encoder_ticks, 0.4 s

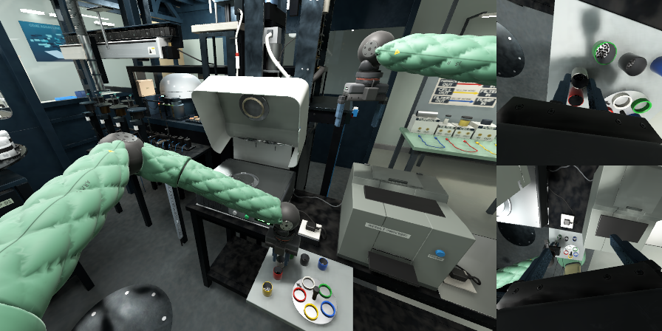R joints 122 50 -107 93 -69 98 -138, 792 -333 1243, 0 0 -100, 0 -100 0, 110. L joints 94 16 -116 109 86 -65 72, 610 -98 785, -1 0 -100, -37 -93 0, 31. Torso joints 632. Base. Head 2 28. Camera 148 1 1422, 88 3 -47, 4 -100 0
3441,2615,835,3107,1261,3157,473,110,3119,2229,732,3294,3022,1305,2867,31,632,0,0,2048,2073,2366

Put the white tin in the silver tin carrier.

3442,2615,835,3107,1261,3157,473,110,3137,2223,755,3311,3042,1284,2882,26,632,0,0,2048,2073,2366
